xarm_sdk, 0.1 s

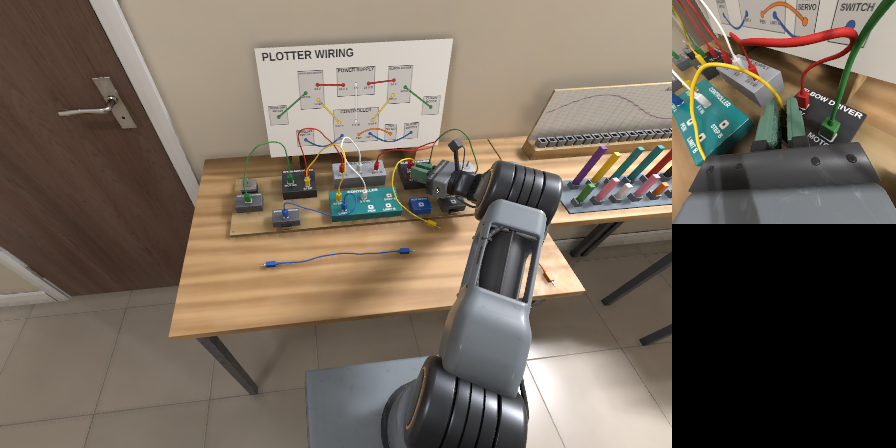R 669 -146 70, 69 69 -20, 71 -71 0, 11. Base. Head -7 52. Camera 13 158 692, 62 -7 -78, -11 -99 0
arm.set_servo_cartesian([668.5, -146.4, 69.8, 179.3, -78.2, 45.7])
arm.set_gripper_position(97)
base.move(0.0, 0.0, 0.0)
head.move(-6.5, 51.5)

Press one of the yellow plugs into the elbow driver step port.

arm.set_servo_cartesian([669.3, -147.4, 69.7, 179.3, -78.1, 45.3])
arm.set_gripper_position(215)
